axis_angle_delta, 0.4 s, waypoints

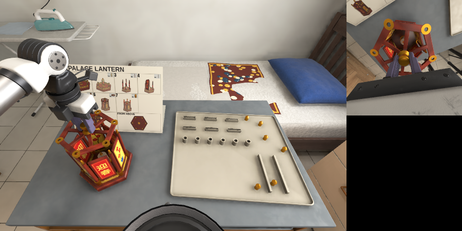R 569 262 251, 0 0 -100, -25 -97 0, 26. Base. Head 0 47. Camera 249 0 646, 68 0 -73, 0 -100 0

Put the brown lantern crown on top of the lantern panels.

position: 0.1 0.4 -2.2; rotation: 1.00 -0.05 -0.04 0.3; gripper: 0.0
base: 0.0 0.0 0.0
